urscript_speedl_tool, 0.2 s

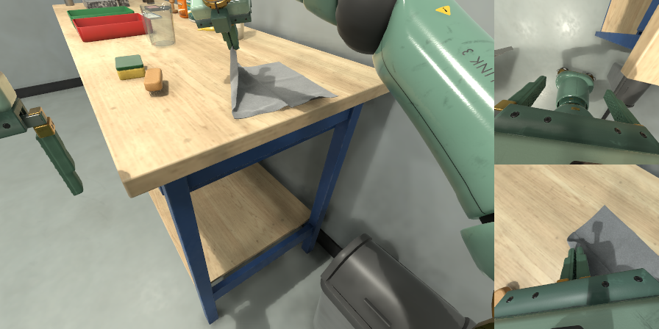R -33 150 609, 17 81 56, 99 -13 -11, 2. L -245 191 156, 7 99 -10, 83 0 56, 110. Camera 1135, 0 65 76, 100 0 0

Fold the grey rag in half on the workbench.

speedl(in_tool([-0.033, -0.118, 0.019, 0.33, 0.07, -0.96]), a=5) # right
rq_move(243) # right
speedl(in_tool([0.000, 0.000, 0.000, 0.00, 0.00, 0.00]), a=5) # left
rq_move(0) # left
